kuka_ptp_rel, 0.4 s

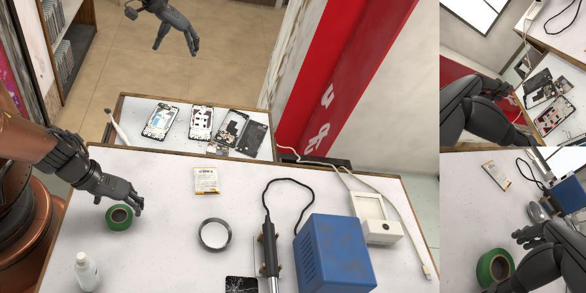R joints 17 51 16 123 -147 41 128, 477 -140 120, 0 0 -100, 100 0 0, 81, tips 13 -8 104, 18 86 105, 4 87 105, -11 87 102. L joints -11 30 -19 105 -34 9 23, 561 216 304, 0 0 -100, -100 0 0, 81, tips 13 10 103, 18 -89 104, 3 -89 105, -11 -90 102. Torso joints 190. Camera 607 -564 836, 11 66 -75, 99 1 15

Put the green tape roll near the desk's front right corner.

R: PTP_REL {A1 0.98, A2 0.28, A3 -0.17, A4 -0.66, A5 -0.96, A6 -0.62, A7 -0.20}
